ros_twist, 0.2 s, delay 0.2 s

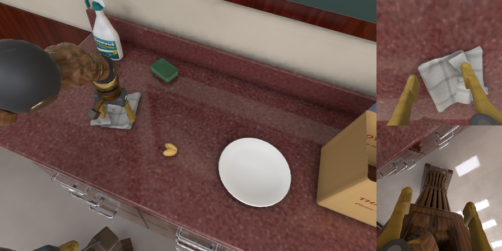R 299 19 1143, 0 -1 -100, 0 -100 1, 100. L 434 461 927, 0 1 -100, -86 51 1, 83. Camera 443 -20 1574, 25 47 -85, 92 -39 6

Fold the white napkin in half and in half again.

right_twist: {linear: {x: 0.000, y: 0.000, z: 0.000}, angular: {x: 0.00, y: 0.00, z: 0.00}}
right_gripper: {position: 0.100}
left_twist: {linear: {x: 0.000, y: 0.000, z: 0.000}, angular: {x: 0.00, y: 0.00, z: 0.00}}
left_gripper: {position: 0.083}
